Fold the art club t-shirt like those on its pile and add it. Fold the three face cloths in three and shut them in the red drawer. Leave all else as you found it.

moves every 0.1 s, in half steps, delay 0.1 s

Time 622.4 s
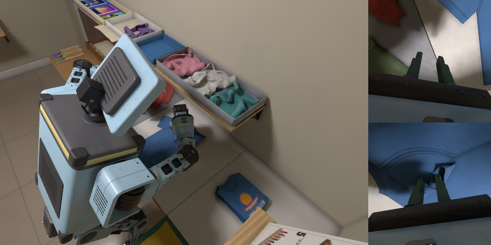C550 R498767450500600500417500445024e504710373 L440750483507600506508505400032e361681496

R483500520
R487500516
R494500508
hold
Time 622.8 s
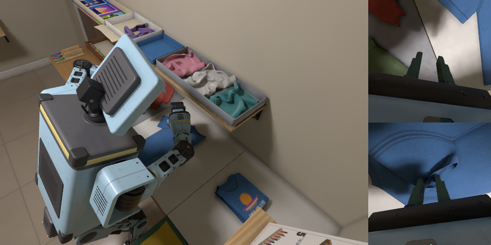C550 R494767454500600500417500445024e499708378 L440750483507600506508505400032e361681496

hold
hold
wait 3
R497500505
R494500511502500501500
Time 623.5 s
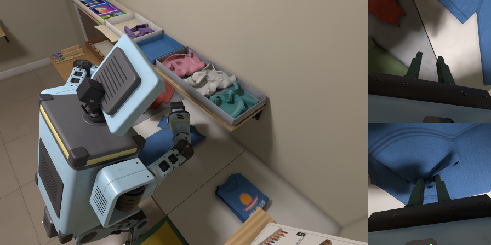C550 R494767455500600500417500445024e499708378 L440750483507600506508505400032e361681496

R493500514
R492502516504502502500
R489502517504502502500
R487502516504500505500e493492510
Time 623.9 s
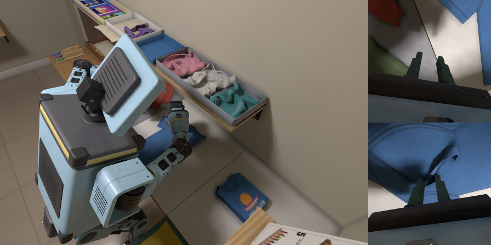C550 R492767458499600502416500445024e497708380 L440750483507600506508505400032e361681496

R488500519504500505500
R489498517505500503500
R485490512 L502502501500498500500
R482478504 L505502503500496500500
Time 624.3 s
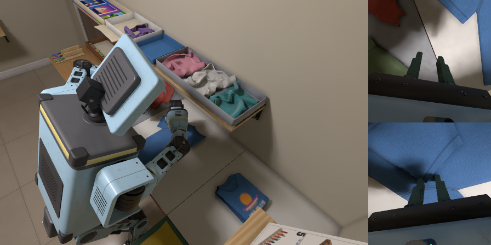C550 R490767461496600505416500445024e495706382 L440750483507600506508505400032e361681496

R475464496 L509502505500494500500
R470456489 L512502506501494498500
R465464484 L514504507502492496500
R463478481498498499504 L515504506502488496500
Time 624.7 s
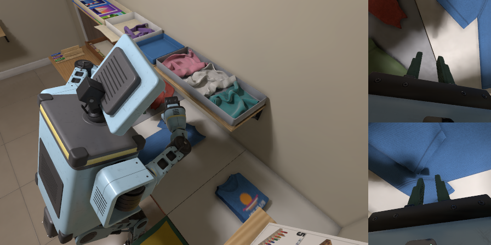C550 R484759460497600506416500445024e496706381 L442750484508599507512506401032e363682496

R457490475496496498500 L521506507500486496500
R450492470496496498504 L528506508501484494500
R442494463496496498500 L531506505501482494500
R438496459496496498500 L535506502501480494500
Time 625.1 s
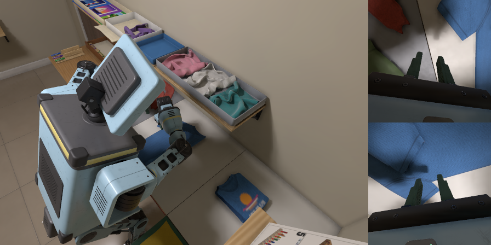C550 R474756454498600504418500443032e497708379 L447751486510599508524506403032e366683496

R436496458496496498500 L537508503501482494500
R434498457e496512495 L538510504501482494500
R434498457496496498500e502496501 L538510501501482494500
R439498457496496498500e502490505 L536510501503482495500
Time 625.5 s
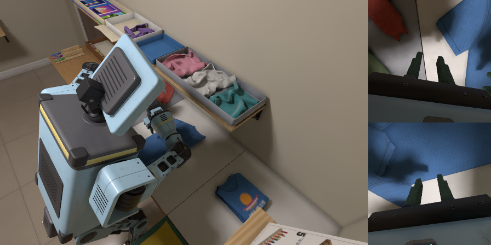C550 R460756445499600502419501441032e497712377 L455753486513599510537505407032e372685496

R442498461496496498500e503486506 L535510498503484495500
R447502463e499490506 L532510499501484494500
R449506464497498501500e492504503 L529510497501486494500
R449508464499498502500e487514500 L528510494500488496500
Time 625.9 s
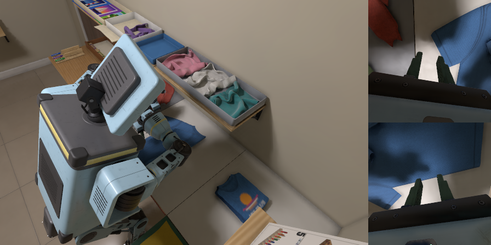C550 R448756437501600500421501439032e497710378 L462756486516598513549504413032e379687496

R450510465 L528510494500488496500
R456508468500498500500 L528510494500488496500
R458508472e490502506 L526512493500488496500
R459512474500498500500e494490511 L525512491500490496500
